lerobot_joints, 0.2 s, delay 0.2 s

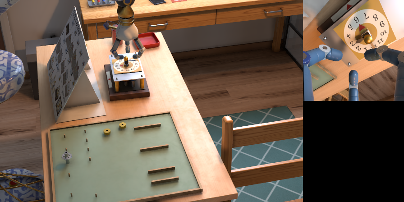R joints 1 49 6 71 -5 60 -18, 635 23 151, 0 0 -100, 92 39 0, 42, tips 0 -29 132, 25 15 133, -25 14 133. Torso joints 582. Base. Camera 427 -1663 1183, 14 79 -59, 98 -19 -2
{"j1.pos": 1.0, "j2.pos": 49.3, "j3.pos": 5.9, "j4.pos": 71.2, "j5.pos": -5.4, "j6.pos": 59.9, "j7.pos": -17.6, "grip.pos": 30, "thumb_x.pos": 0.0, "thumb_y.pos": -29.2, "thumb_z.pos": 132.1, "index_x.pos": 25.2, "index_y.pos": 14.6, "index_z.pos": 132.8, "middle_x.pos": -25.1, "middle_y.pos": 14.5, "middle_z.pos": 132.5, "t1.pos": 581.9, "forward.pos": 0.0, "left.pos": 0.0, "turn_left.pos": 0.0}

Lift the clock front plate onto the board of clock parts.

{"j1.pos": -1.6, "j2.pos": 49.8, "j3.pos": 7.4, "j4.pos": 71.5, "j5.pos": -6.4, "j6.pos": 59.4, "j7.pos": -19.5, "grip.pos": 30, "thumb_x.pos": 0.0, "thumb_y.pos": -29.2, "thumb_z.pos": 132.1, "index_x.pos": 25.3, "index_y.pos": 14.6, "index_z.pos": 132.7, "middle_x.pos": -25.1, "middle_y.pos": 14.6, "middle_z.pos": 132.4, "t1.pos": 581.9, "forward.pos": 0.0, "left.pos": 0.0, "turn_left.pos": 0.0}
